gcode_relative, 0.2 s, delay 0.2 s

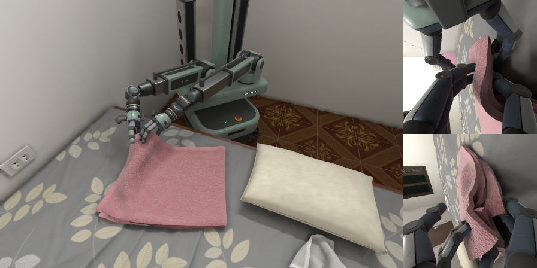R 433 -647 108, 87 -20 -46, -44 10 -89, 87, tips 0 -52 145, 12 52 147, -12 52 146. L 436 -612 126, 33 -90 -29, -10 27 -96, 10, tips 0 32 145, 12 6 143, -12 6 144. Camera 1068 -612 775, -63 28 -73, 39 92 1

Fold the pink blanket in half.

T1 G91 G1 X-1.9 Y-0.9 Z5.2 A-0.3 B-0.4 C-0.1 S77.2
T1 M100 (thumb) 0.0 2.9 0.0
T1 M100 (index) 0.0 -2.8 0.0
T1 M100 (middle) 0.0 -2.3 0.0
T2 G91 G1 X0.0 Y0.0 Z0.0 A0.0 B0.0 C0.0 S0.0
